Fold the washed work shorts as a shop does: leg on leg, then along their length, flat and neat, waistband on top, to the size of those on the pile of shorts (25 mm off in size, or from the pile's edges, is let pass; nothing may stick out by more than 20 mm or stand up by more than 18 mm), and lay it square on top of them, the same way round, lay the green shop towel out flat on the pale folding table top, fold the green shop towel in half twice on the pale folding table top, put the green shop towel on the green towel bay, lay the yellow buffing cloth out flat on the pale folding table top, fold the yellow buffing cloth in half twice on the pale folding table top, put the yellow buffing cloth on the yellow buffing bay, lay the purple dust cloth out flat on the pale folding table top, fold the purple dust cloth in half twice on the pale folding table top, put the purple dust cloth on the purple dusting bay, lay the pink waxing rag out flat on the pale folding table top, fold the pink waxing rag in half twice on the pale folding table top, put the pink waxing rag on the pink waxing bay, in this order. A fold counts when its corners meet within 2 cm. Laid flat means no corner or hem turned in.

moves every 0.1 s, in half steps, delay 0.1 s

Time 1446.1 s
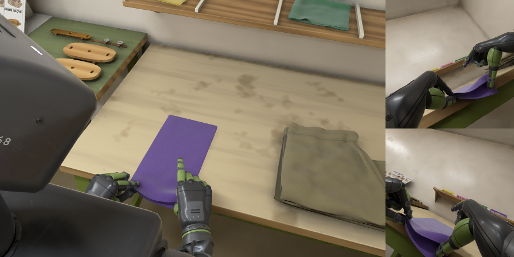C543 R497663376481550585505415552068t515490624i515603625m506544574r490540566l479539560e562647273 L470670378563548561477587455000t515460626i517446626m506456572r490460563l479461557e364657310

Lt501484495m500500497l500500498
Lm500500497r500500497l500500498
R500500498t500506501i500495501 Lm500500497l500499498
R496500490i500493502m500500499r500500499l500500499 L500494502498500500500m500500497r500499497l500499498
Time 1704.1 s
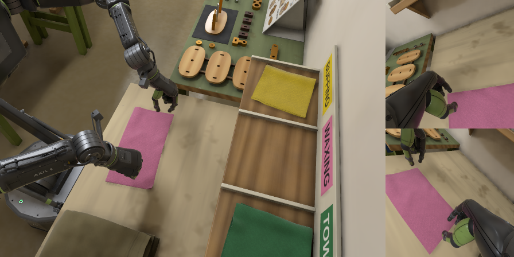C555 R452706355476596512596522520014t515526624i515567626m507544574r490540566l479539560e373646310 L479706411486597481402483487014t515474624i515433626m507457574r490460566l479461560e429642487

R474508517500468502500 L484502490500484498500
R476510515500468502500 L484506490502486498500
R478508515500468500500 L488508490502484498500
R482506512500468500500 L490510492500484500500
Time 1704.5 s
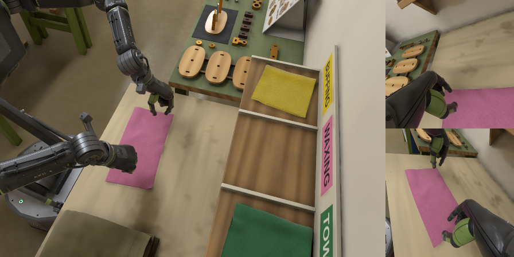C555 R447708358473596506588522542014t515526624i515567626m507544574r490540566l479539560e372647309 L476707409489597480404485476014t515474624i515433626m507457574r490460566l479461560e429642484

R484506512500468500500 L490510492500484498500
R488508508500468500500 L492510496500484498500
R490508504500470502500 L494512498500486498500
R492510504500474502500 L494514498500488498500
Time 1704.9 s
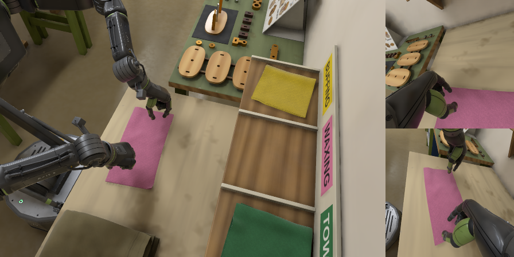C555 R444710359472596499574522564014t515526624i515567626m507544574r490540566l479539560e373650311 L474711407493597479408486463014t515474624i515433626m507457574r490460566l479461560e429644480

R494512504500480500500 L494516500500490500500
R496518502500490500500 L496520502500494500500
R496522500 L498524502e500508492
R498526500e504508506 L498526502
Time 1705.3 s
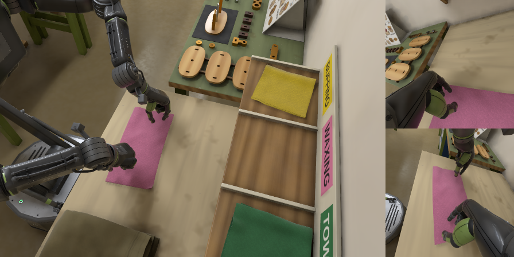C555 R443714359472596496567522571014t515526624i515567626m507544574r490540566l479539560e374652312 L474715407495598479410486459014t515474624i515433626m507457574r490460566l479461560e429646479

R498526502 L498524500
R500520502 L498520500
R498516502 L498516500
hold
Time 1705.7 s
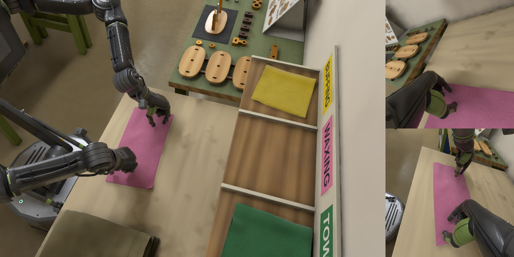C555 R443719359472596496567523570014t515526624i515567626m507544574r490540566l479539560e374654313 L474720407495598479410486459014t515474624i515433626m507457574r490460566l479461560e429648477

hold
R498498500
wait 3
R498498502 L498500502
R498500502
R498502502 L498502502i499501499
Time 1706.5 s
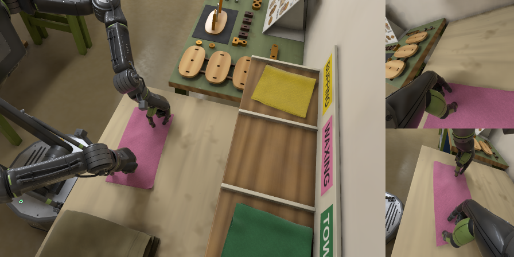C555 R443720359472596496567523570014t515526624i515567626m507544574r490540566l479539560e374655313 L474721407495598479410486459014t515474624i515433626m507457574r490460566l479461560e429649477

R498502502
R498504502 L498502500
L498502500
R490502502498504500500i500501500 L500502498500504500500
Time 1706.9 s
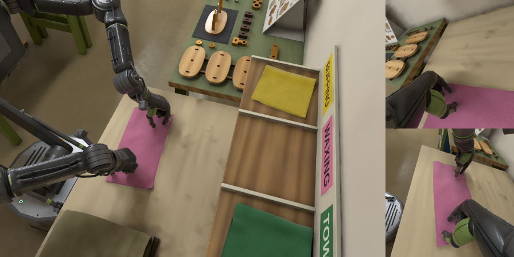C555 R443721360472596496568522570013t515526624i515566625m507544574r490540566l479539560e374655313 L474721407495598479410486459013t515474624i515434625m507457574r490460566l479461560e429649477

R480502509498512500500i500502500 L506502492500512500500i500499501
R472504515500518500500 L510502486500518500500
R470502517500520502500 L510502484500522502500i500497501
R472502517500520502500 L510502484500522502500
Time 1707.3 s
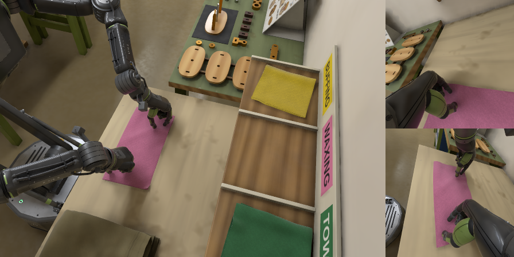C555 R440721361473596498573522565013t515526624i515566625m507544574r490540566l479539560e372655311 L475721406494598479407487466013t515474624i515435625m507457574r490460566l479461560e429649476

R472504519500522500500i500503501 L510502484500520500500i499496501
R473504521500522500500 L508502484498520500500i499495501
R473502521500520502500 L506504482498522500500
R475504521500520502500i499503501 L506504482500522500500
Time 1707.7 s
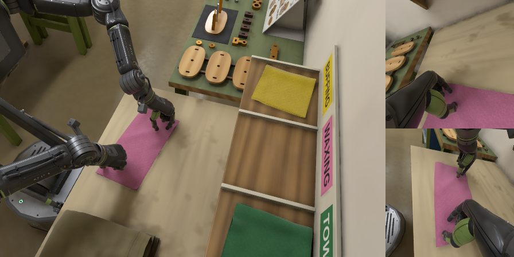C555 R435721365473596503582522553013t515526624i515566625m507544574r490540566l479539560e368654307 L478721402490598481403486480013t515474624i515435625m507457574r490460566l479461560e429649475

R475504523500520502500 L505504480500520500500i499495501
R475504523498522502500i499503500 L505504480500520502500
R477504523498522502500 L503504480500522502500i500495501
R479504525500520502500 L501504480498522500500
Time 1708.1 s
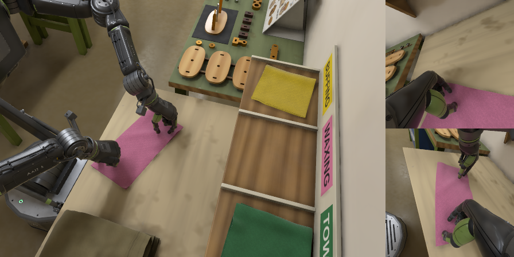C555 R431721370473596507589522540014t515526624i515567625m507544574r490540566l479539560e367654306 L479721398487598483401486495013t515474624i515434625m507457574r490460566l479461560e429650473

R479504527500520502500i500503501 L499504480498520500500
R481504527500522502500 L499504478500520500500
R481504527500522502500 L497502476500520502500
R483504526500520502500 L497502476500522502500
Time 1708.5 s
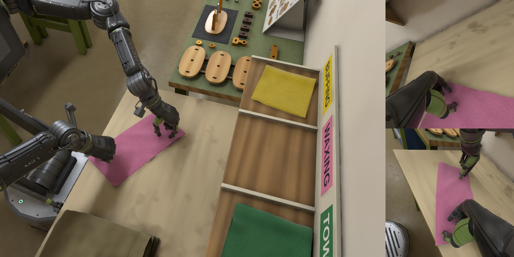C555 R427721375475596511594522525014t515526624i515567625m507544574r490540566l479539560e367654306 L480721394485598484401487510014t515474624i515433625m507457574r490460566l479461560e429651471

R483504528500520502500 L497504478500522500500i499496501
R485504528500520502500 L495504478500520500500
R485504528500520502500 L493502478498520502500
R487504528500522502500 L493504478500522502500
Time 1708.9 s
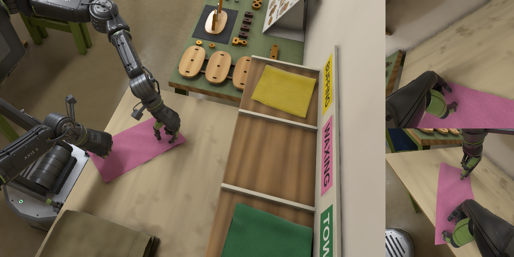C555 R425721380476596515597522511014t515526624i515567625m507544574r490540566l479539560e368656308 L480721389483598487404487525014t515474624i515432626m507457574r490460566l479461560e428652467

R489504528500522502500 L493504478500522500500i500498500
R491504528500520500500 L489504476500520500500
R491504530500520500500 L489504476500520502500i500498500
R491504530500520502500 L489502478500520502500
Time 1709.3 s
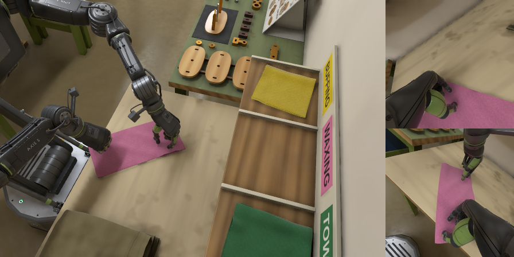C555 R423721386479596519597522495014t515526624i515567625m507544574r490540566l479539560e371659311 L479721385481598490409487539014t515474624i515432626m507457574r490460566l479461560e428653464

R493502528500520502500 L487502478500522500500
R495504530500520502500 L485502478500522500500i500498501
R497504530500522502500 L485502478500520500500
R497502528500522502500i500502501 L483504478500520500500
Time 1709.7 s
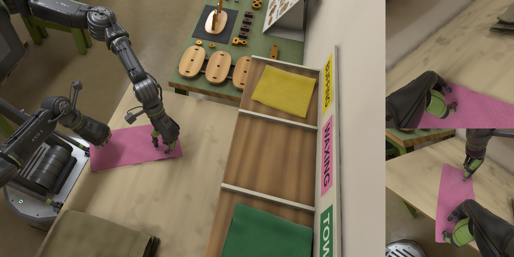C555 R422721391482596522596522481014t515526624i515567625m507544574r490540566l479539560e375662316 L477721380480598493416486553014t515474624i515432625m507457574r490460566l479461560e427655460

R497502528500520502500 L483504478500522502500i500499500
R501504528500520500500 L483504478500522502500
R503504528500522500500 L481502478500520502500
R503504526500522502500i500502500 L479502479500520500500
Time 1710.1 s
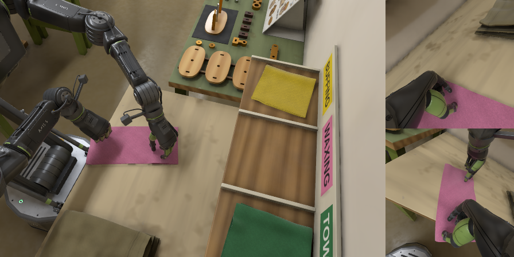C555 R423720398486596524591522464014t515526624i515567626m507544574r490540566l479539560e380665324 L475721375479598496426486566014t515474624i515433625m507457574r490460566l479461560e425657455

R503502526500520502500 L480502483500520500500
R505502526500520502500 L478502483500522500500
R507502526500520500500 L478504483500522502500
R505502520500516500500 L482502486500516502500
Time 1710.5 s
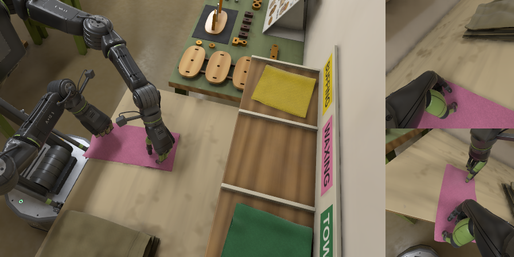C555 R425720403489596526584523451014t515526624i515567625m507544574r490540566l479539560e384667331 L471721371479598499437486576014t515474624i515433625m507457574r490460566l479461560e424658451

L488502492500508500500
hold
hold
Li500497501
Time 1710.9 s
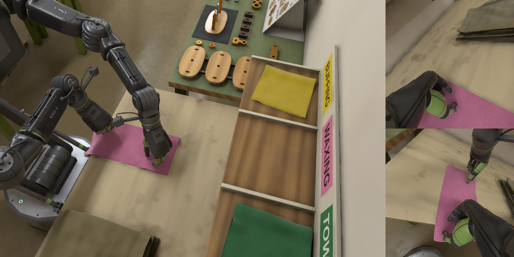C555 R425721404491596527581522447014t515526624i515567625m507544574r490540566l479539560e385668332 L470721370479598500441487580014t515474624i515434626m507457574r490460566l479461560e424658450

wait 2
R496496502 L496496500i499497500
R496488502 L496488500
R496480504 L498480500i499497500
R496476504i500499499 L500474500i499500500
R496476502 L498474502i500502500
